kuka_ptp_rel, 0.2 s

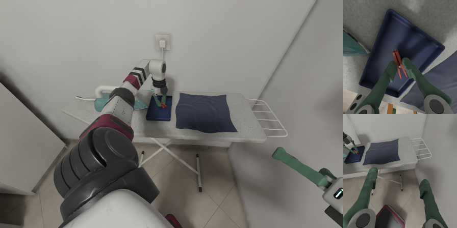R joints 44 17 137 -131 112 -144, 412 -41 1096, 61 57 -55, 48 -82 -31, 100. L joints 35 64 47 -128 100 62, 441 530 911, 0 -1 -100, 100 0 0, 14. Torso joints 734. Camera 105 62 1386, 47 53 -70, 75 -66 0

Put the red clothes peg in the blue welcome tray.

R: PTP_REL {A1 -0.03, A2 -0.06, A3 -0.08, A4 -0.07, A5 -0.02, A6 -0.11}
L: PTP_REL {A1 0.11, A2 -0.78, A3 -1.18, A4 -0.65, A5 -0.92, A6 -0.61}
L: GRIP(32.0)
